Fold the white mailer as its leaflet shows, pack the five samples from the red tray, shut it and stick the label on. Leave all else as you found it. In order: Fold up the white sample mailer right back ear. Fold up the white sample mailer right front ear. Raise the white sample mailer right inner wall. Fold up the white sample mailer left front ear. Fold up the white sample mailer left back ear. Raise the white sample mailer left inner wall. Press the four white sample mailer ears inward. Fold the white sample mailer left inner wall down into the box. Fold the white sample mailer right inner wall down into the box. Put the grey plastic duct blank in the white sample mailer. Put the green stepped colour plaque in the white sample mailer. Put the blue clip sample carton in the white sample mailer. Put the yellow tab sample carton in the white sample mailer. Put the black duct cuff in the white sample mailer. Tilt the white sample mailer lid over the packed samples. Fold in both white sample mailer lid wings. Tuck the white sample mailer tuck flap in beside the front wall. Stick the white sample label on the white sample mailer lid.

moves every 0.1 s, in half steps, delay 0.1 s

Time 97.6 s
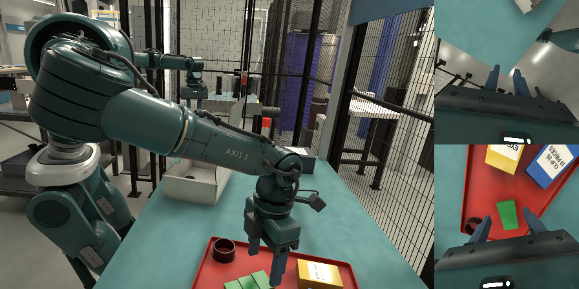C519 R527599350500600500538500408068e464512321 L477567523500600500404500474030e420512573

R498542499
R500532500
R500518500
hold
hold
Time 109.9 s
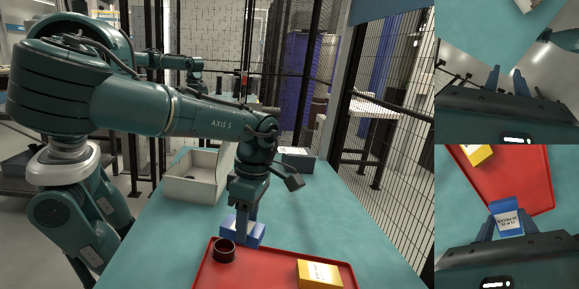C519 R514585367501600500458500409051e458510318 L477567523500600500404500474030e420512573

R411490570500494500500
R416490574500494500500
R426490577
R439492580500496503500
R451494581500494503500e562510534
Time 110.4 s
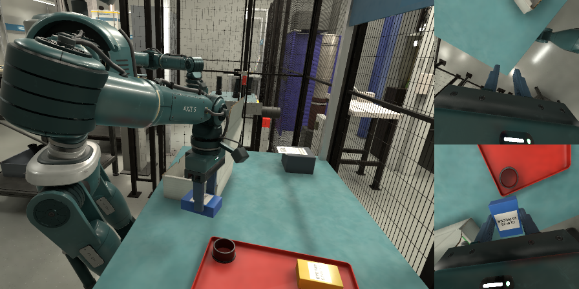C519 R493582386500600500462500408051e462511320 L477567523500600500404500474030e420512573

R464494587502494501500
R476494591500494500500
R488496595500494500500
R499498598500494500500
R513498602502494501500
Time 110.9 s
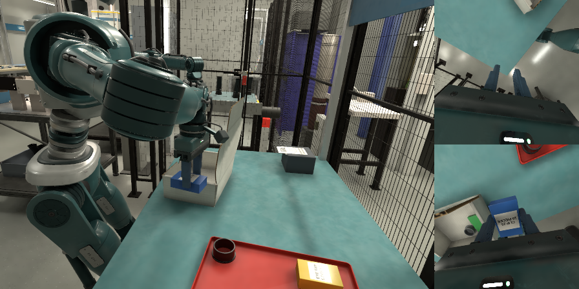C519 R486580409500600500467500406051e484516337 L477567523500600500404500474030e420512573

R525498607502494501500e572514606
R532500607500494500500e562508605
R534500609501494498500e551506609
R535502607501494498500e540504604
R534508601
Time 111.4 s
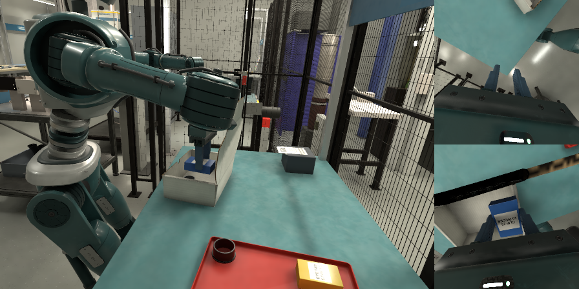C519 R494580437500600499472499404051e500519365 L477567523500600500404500474030e420512573

R526536574503496500500
R515572540
R506600512
R503608502500500500500
R501586498
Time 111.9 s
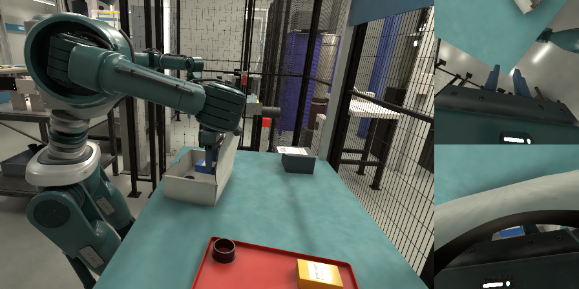C519 R498596451499600500474500403051e501529376 L477567523500600500404500474030e420512573

R500554497e493520505
R500524497
R501508498
hold
hold
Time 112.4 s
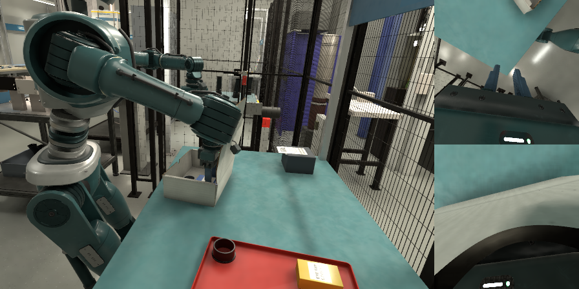C519 R498605451500600500474500403051e500531377 L477567523501600500404500474030e420512573

R500506497499500502514
R500506497499500502509
hold
R500500500
R500496500
R500474500
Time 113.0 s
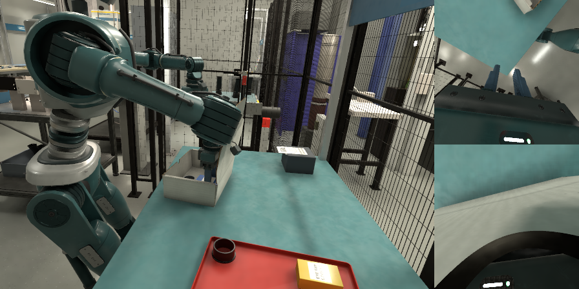C519 R498606450500600500474500403060e500532377 L477567523500600500404500474030e420512573

R500444500
R500424500
R502418501
R500420500
R500422497500500500517e508460493
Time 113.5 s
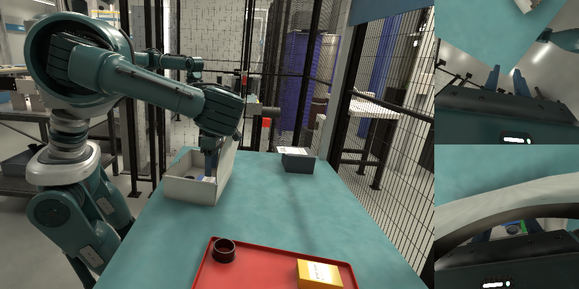C519 R498590451500600500474500403060e502524375 L477567523500600500404500474030e420512573

R492446465e500464464
R483476425500498500500
R474498398
R473502392
R474502395499498502500
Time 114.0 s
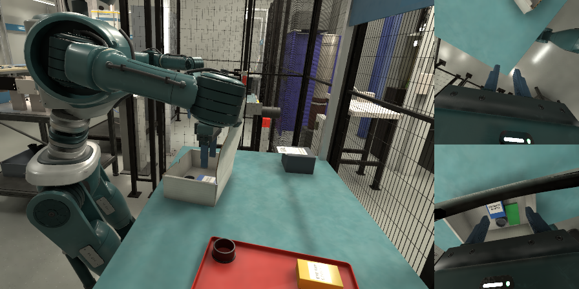C519 R495581438500600500475500403077e499519362 L477567523500600500404500474030e420512573

R474502395
R474500395500498500500
R475500393500498500500
R480502397
R490502403497498500500
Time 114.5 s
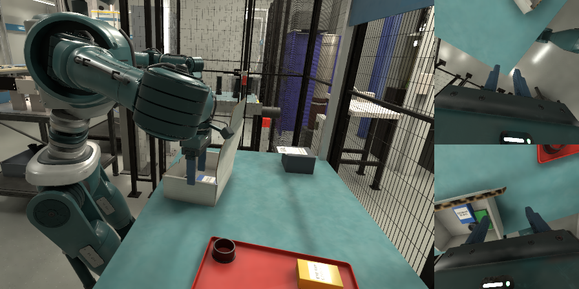C519 R488581410500600501476501403077e482516335 L477567523500600500404500474030e420512573

R507504411
R523504419500498500500
R543506427500498500500
R559508435
R575512444
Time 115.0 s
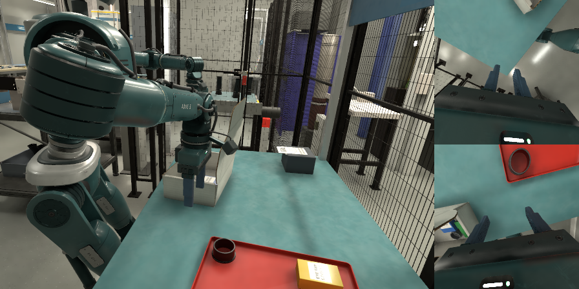C519 R491582387500600500478500402077e461511319 L477567523500600500404500474030e420512573

R588512450500498500500
R596512456
R599512456
R600512457e536500519
R602512456
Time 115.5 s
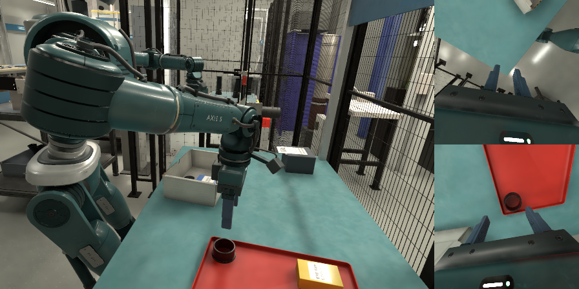C519 R513585374499600500479500402077e463511320 L477567523500600500404500474030e420512573

R602510456500498497500
R596514456
R599514456498498499500
R599512456
R595510458
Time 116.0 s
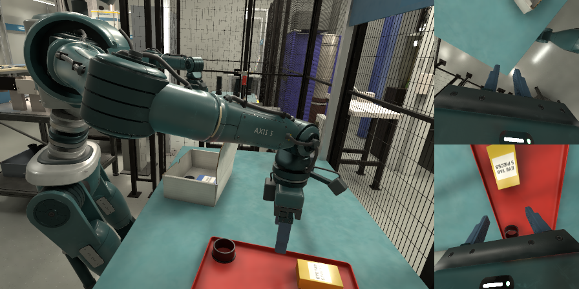C519 R542589361499600500481500402077e477514330 L477567523500600500404500474030e420512573

R588512460
R561510474
R534506486
R512502494
R504500498
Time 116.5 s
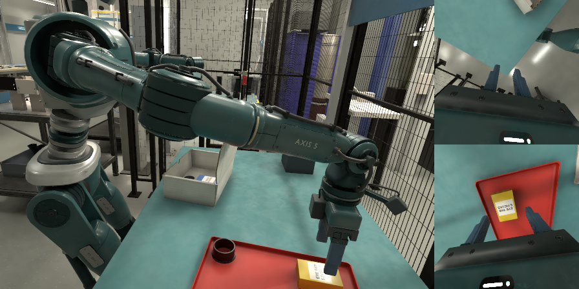C519 R558591354499600500481500402077e486517339 L477567523500600500404500474030e420512573

hold
hold
R500500500
hold
R500502500
R496518505500498500500
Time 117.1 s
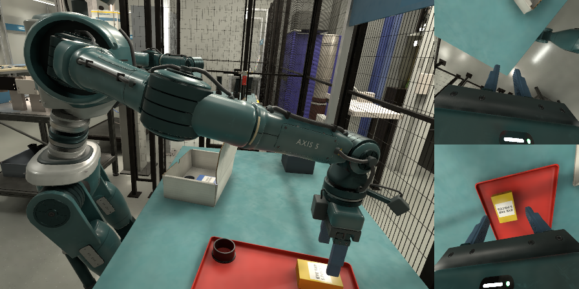C519 R558591353500600500481500402077e486517339 L477567523500600500404500474030e420512573

R493540509
R493552509
R496552505
R499546502e506514512
R499536502
